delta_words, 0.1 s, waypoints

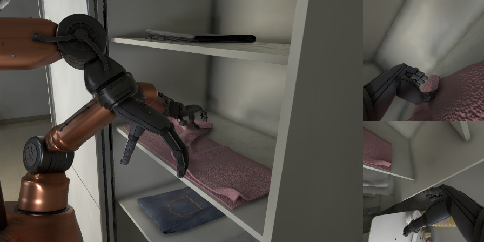R -40 211 429, 0 100 0, 98 0 -19, 81, tips 13 -10 103, 18 89 104, 3 90 105, -11 90 102. L 94 360 1118, 47 81 35, -65 59 -48, 31, tips 13 -18 104, 18 -61 105, 3 -61 105, -11 -62 102. Camera 1373, 1 30 95, 100 -3 0

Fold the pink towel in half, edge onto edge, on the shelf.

R up 1 away 1 L right 3 down 4 tipnear 7 cw 4 tipleft 10 close 1t500500500i500500500m500500500r500500500
